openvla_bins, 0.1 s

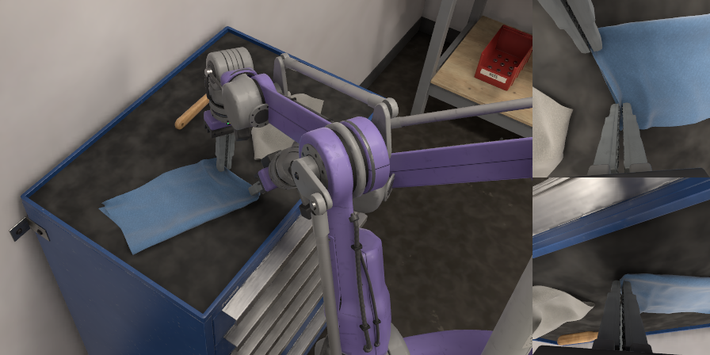R -19 23 1274, -37 23 90, -84 33 -43, 2. L -87 -28 1324, -9 71 70, -88 27 -38, 4. Camera 1974, 2 -64 -77

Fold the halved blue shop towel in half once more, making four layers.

128 128 128 128 128 128 0 127 128 128 128 128 128 0
